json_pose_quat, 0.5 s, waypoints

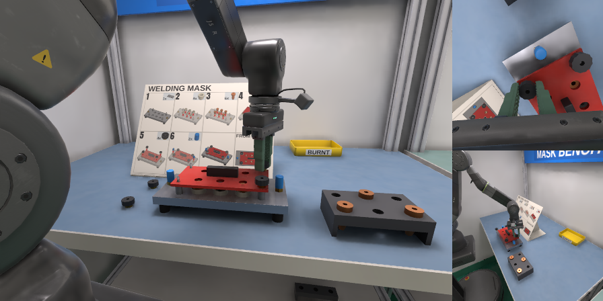R 500 -148 86, 0 0 -100, -95 31 0, 25. Base. Camera -9 -212 265, 92 28 -28, 28 -96 -2
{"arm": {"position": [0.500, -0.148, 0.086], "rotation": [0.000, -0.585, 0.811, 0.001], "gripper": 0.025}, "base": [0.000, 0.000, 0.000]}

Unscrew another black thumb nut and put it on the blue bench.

{"arm": {"position": [0.499, -0.148, 0.086], "rotation": [0.000, -0.933, 0.360, 0.001], "gripper": 0.000}}
